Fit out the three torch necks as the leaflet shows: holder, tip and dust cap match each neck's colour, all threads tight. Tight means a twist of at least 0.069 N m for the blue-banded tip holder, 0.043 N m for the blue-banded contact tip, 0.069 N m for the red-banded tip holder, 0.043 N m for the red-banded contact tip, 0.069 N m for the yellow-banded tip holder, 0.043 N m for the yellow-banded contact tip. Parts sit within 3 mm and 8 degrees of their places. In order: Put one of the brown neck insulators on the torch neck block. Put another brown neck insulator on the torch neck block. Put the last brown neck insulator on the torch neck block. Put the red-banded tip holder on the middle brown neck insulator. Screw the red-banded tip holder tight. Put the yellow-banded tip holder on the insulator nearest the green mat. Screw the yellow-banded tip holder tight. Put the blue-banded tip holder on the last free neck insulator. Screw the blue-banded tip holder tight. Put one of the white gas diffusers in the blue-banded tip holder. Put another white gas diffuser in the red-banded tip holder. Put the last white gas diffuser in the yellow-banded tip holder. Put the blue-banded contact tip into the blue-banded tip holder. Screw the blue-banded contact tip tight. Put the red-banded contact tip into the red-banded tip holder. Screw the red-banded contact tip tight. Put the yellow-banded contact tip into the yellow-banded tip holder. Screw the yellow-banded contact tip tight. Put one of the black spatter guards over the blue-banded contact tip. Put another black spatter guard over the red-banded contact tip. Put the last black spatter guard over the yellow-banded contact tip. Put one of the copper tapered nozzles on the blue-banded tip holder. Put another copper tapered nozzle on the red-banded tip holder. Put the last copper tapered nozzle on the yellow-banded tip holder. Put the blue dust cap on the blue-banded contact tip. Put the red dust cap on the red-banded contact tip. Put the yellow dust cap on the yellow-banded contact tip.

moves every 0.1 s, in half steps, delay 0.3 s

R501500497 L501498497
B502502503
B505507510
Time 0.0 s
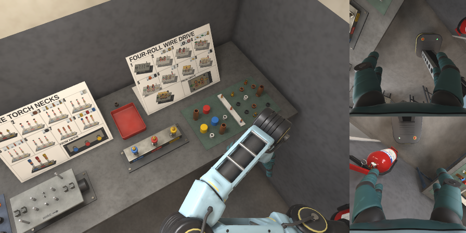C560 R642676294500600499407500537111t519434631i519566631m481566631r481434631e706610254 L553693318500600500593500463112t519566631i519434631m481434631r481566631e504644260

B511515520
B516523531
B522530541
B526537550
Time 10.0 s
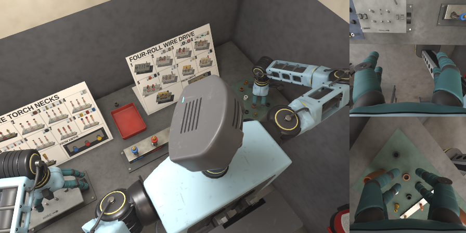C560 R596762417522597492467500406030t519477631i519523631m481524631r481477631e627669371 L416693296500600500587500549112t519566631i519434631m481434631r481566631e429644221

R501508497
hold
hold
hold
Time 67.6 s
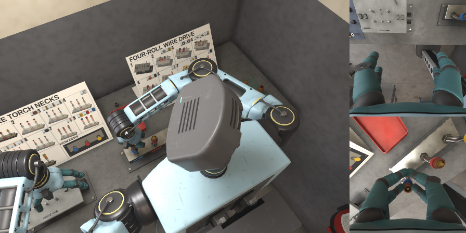C560 R457739357503598518599500483000t518494631i519505631m481515630r481485630e522672382 L415693296501600500587499549112t519566631i519434631m481434631r481566631e429644221

R503506501
R503506501
R503506501
R503506501
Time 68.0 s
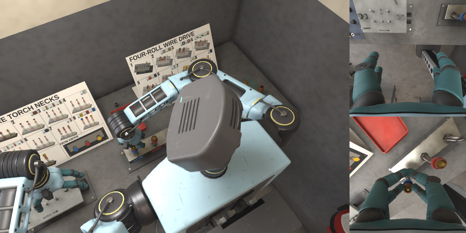C560 R457740357503598518599500483000t518494631i519505631m481515630r481486630e522672382 L415693296501600500587499549112t519566631i519434631m481434631r481566631e429644221

R502508499
R503508501
hold
R502498499
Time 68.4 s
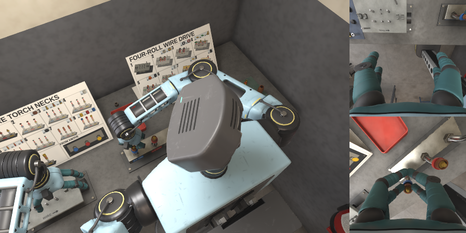C560 R457741357503598518599500483000t518494631i519505631m481515630r481486629e522673382 L415693296501600500587499549112t519566631i519434631m481434631r481566631e429644221

R502498499
hold
hold
hold
hold
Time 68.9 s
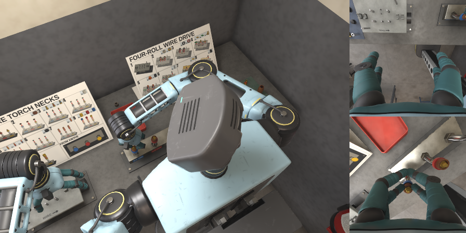C560 R456741357503598518599500483000t518494631i519505631m481515630r481486629e522673382 L415693296501600500587499549112t519566631i519434631m481434631r481566631e429644221

hold
R503500501t500509495i500484491m500486495r500513495
Rt500497499i500499497m500495499r500504499
Rt500486500i500513500m500504501r500494501
Rt500485501i500517500m500507501r500492502
Rm500507501r500491502
Rr500495501
Rt500498500m500502500
hold
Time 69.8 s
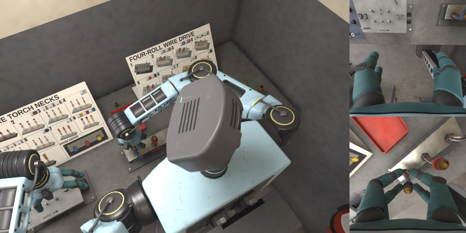C560 R456742357503598518599500483021t518480631i519518631m481521631r481480631e522673382 L415693296501600500587499549112t519566631i519434631m481434631r481566631e429644221

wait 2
R504490498
R504482498
R504464498
R507452501
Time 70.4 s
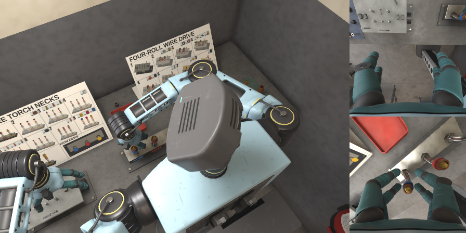C560 R457741357503598518599500483027t518478631i519522631m481522631r481477631e522673382 L415693296501600500587499549112t519566631i519434631m481434631r481566631e429644221

R524444514
R548444529
R574458548497494499500
R594474564497488499500m500499500r500501500
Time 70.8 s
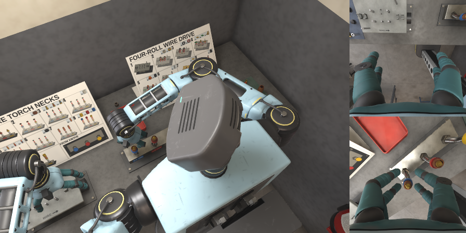C560 R457735357503598518599500483027t518478631i519522631m481522631r481477631e523670383 L415693296501600500587499549112t519566631i519434631m481434631r481566631e429644221

R607490573495484498500
R614498576497482497500t500501500
R617502577497482497500
R614502576497480497500r500501500
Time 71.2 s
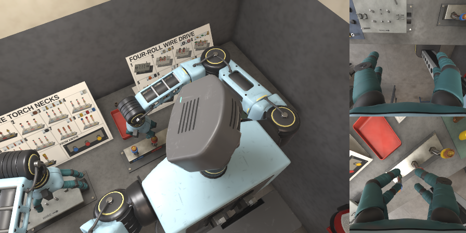C560 R470729366501599517599501488027t518478631i519522631m481522631r481478631e536666393 L415693296501600500587499549112t519566631i519434631m481434631r481566631e429644221

R613500577495480498500i500499500
R613502577494480496500t500501500r500501500
R614506576494480496500m500499500
R614512574496480495500r500501500
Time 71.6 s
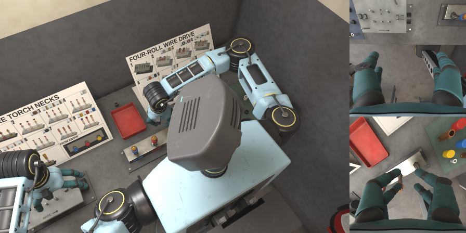C560 R490730380500599514600500501026t518479631i519522631m481522631r481479631e558665401 L415693296501600500587499549112t519566631i519434631m481434631r481566631e429644221

R614516574497480497500i500499500
R612518575497482497500t500501500r500501500
R613518577497482497500t500501500m500499500
R614518576497482497500r500501500
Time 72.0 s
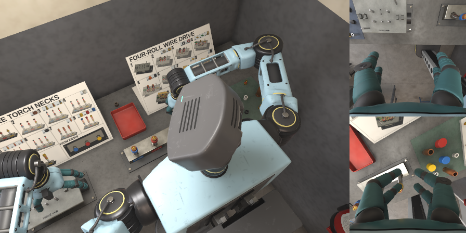C560 R508731392499599511599499512024t518480631i519521631m481521631r481480631e580666401 L415693296501600500587499549112t519566631i519434631m481434631r481566631e429644221

R613520577497480497500i500499500
R610522576497480497500
R608524577497480499500m500499500
R609524574497482499500
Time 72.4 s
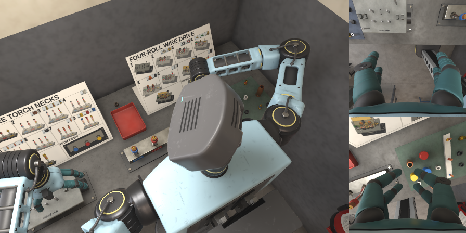C560 R525735405499600509597499522023t518481631i519520631m481520631r481481631e599666395 L415693296501600500587499549112t519566631i519434631m481434631r481566631e429644221

R609524574497482499500
R609524574497480497500
R611526573497480497500
R612526575497480497500
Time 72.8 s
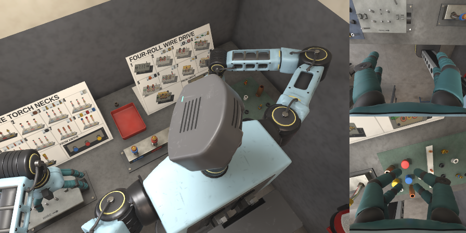C560 R540738415499600507595499531022t518481631i519520631m481519631r481481631e612667387 L415693296501600500587499549112t519566631i519434631m481434631r481566631e429644221

R612526575497480497500
R612524575497482499500
R609522574497482499500
R609520574497480499500
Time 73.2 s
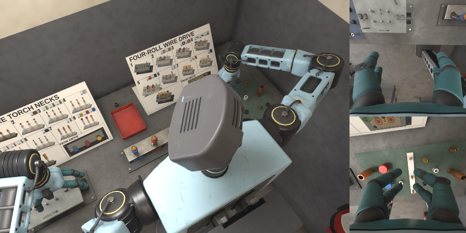C560 R560743429499600504590499543022t518481631i519519631m481519631r481481631e618668382 L415693296501600500587499549112t519566631i519434631m481434631r481566631e429644221

R607520575497480497500e494498507
R607524573497482497500e487498515
R593540562499486498500
R573558547
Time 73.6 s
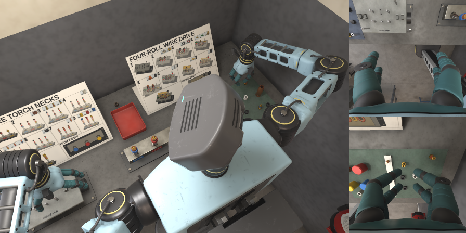C560 R576746440499600501586500551022t518481631i519519631m481519631r481481631e619668380 L415693296500600500587499549112t519566631i519434631m481434631r481566631e429644221

R547568527
R524568514
R508558503
R499544498
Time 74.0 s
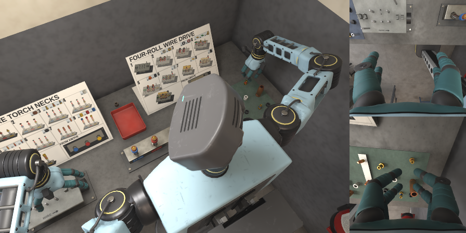C560 R589754449499600500583501556022t518481631i519519631m481519631r481481631e616669384 L415693296500600500587500549112t519566631i519434631m481434631r481566631e429644221

R499524498
hold
R499502498
hold
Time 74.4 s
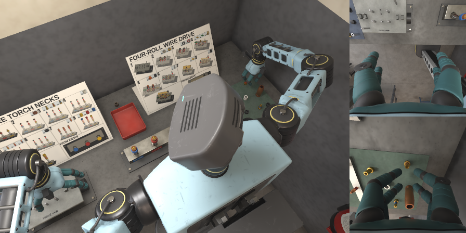C560 R590763449500600500583500556022t518481631i519519631m481519631r481481631e613672385 L415693296500600500587500549112t519566631i519434631m481434631r481566631e429644221

hold
hold
hold
R497498497
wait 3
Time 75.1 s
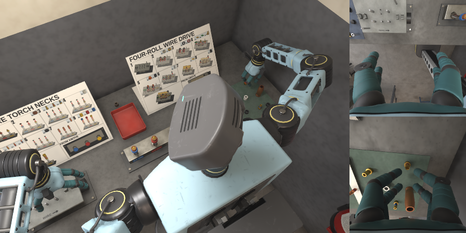C560 R590763449500600501583500556022t518481631i519519631m481519631r481481631e613672386 L415693296500600500587500549112t519566631i519434631m481434631r481566631e429644221

hold
R501502497
R499506498
R499510498
R499512498
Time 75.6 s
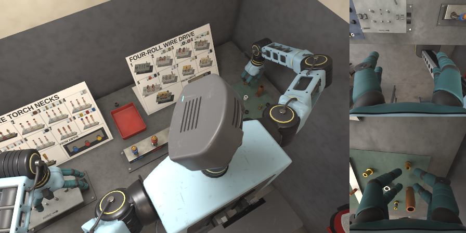C560 R589763449500600501583500556022t518481631i519519631m481519631r481481631e613672386 L415693296500600500587500549112t519566631i519434631m481434631r481566631e429644221

R500514500
R500514500
R500514500
R499514498
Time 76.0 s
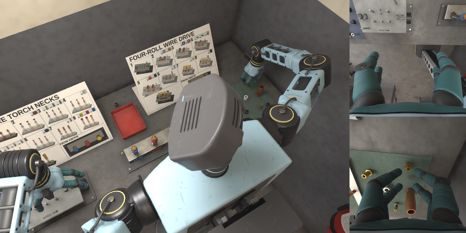C560 R589765449500600500583500556022t518481631i519519631m481519631r481481631e612673386 L415693296500600500587500549112t519566631i519434631m481434631r481566631e429644221

R501514497
R500512496
R501510497
R499508498
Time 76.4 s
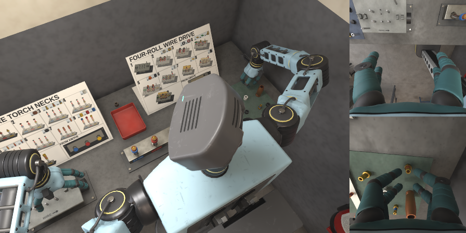C560 R589768450500600500583500556022t518481631i519519631m481519631r481481631e611674387 L415693296500600500587500549112t519566631i519434631m481434631r481566631e429644221

hold
hold
R501500497
hold
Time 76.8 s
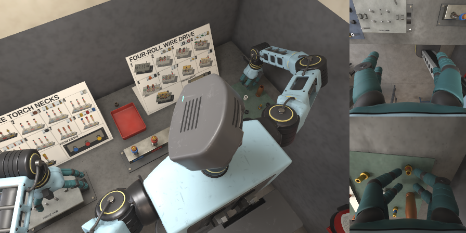C560 R589769449500600500583500556022t518481631i519519631m481519631r481481631e610674387 L415693296500600500587500549112t519566631i519434631m481434631r481566631e429644221

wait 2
R502498499
R503498501t500505500i500496500m500496500r500505500
hold
Rt500505500i500496500m500496500r500505500
Rt500505500i500496500m500496500r500505500
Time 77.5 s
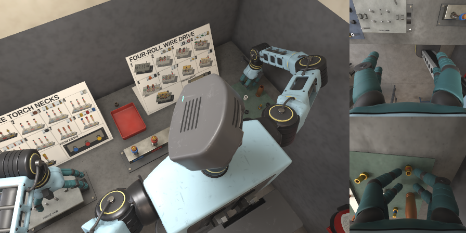C560 R589769449500600501583500556021t518482631i519519631m481519631r481481631e610675387 L415693296500600500587500549112t519566631i519434631m481434631r481566631e429644221

Rt500505500i500496500m500496500r500505500
Rt500505500i500496500m500496500r500505500
Rt500501500i500496500m500496500r500505500
Ri500501500m500496500r500505500
